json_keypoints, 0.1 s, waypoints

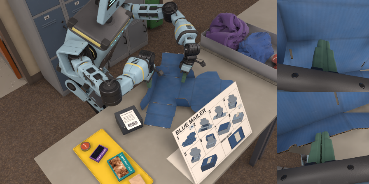R 410 -122 89, 0 0 -100, 0 -100 0, 0. L 571 24 42, -14 -26 -96, 1 -96 26, 0. Base. Camera 881 -1135 1188, -33 61 -72, 92 39 -9
{"right": {"points": [409.5, -122.8, 209.2, 410.1, -112.0, 89.3, 410.1, -132.5, 89.2]}, "left": {"points": [587.6, 54.9, 157.0, 571.3, 13.9, 45.0, 571.2, 33.2, 39.7]}, "base": [0.0, 0.0, 0.000]}

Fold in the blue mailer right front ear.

{"right": {"points": [410.4, -123.2, 207.7, 410.9, -110.1, 87.8, 411.0, -135.1, 87.7]}, "left": {"points": [541.7, 24.6, 158.3, 528.6, -18.0, 46.5, 526.8, 1.2, 41.2]}, "base": [0.1, 0.1, 0.000]}
